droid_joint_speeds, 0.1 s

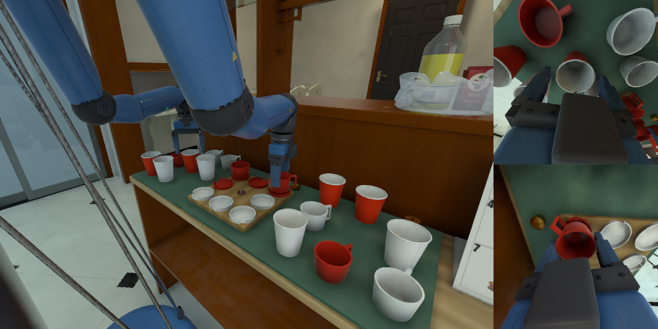R joints -15 20 69 1 -89 91, 538 -87 79, 0 1 -100, -97 -25 0, 69. L joints 14 8 90 0 -97 31, 475 313 104, 1 0 -100, 71 -70 1, 92. Torso joints 711. Base. Camera -3 -444 393, 68 63 -38, 67 -74 -2

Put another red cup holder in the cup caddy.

[0.01, 0.01, -0.10, 0.00, 0.09, -0.01, 0.31, 0.01, 0.01, -0.19, 0.00, 0.19, -0.01, 0.02, 0.000, 0.000, 0.000, 0.00]
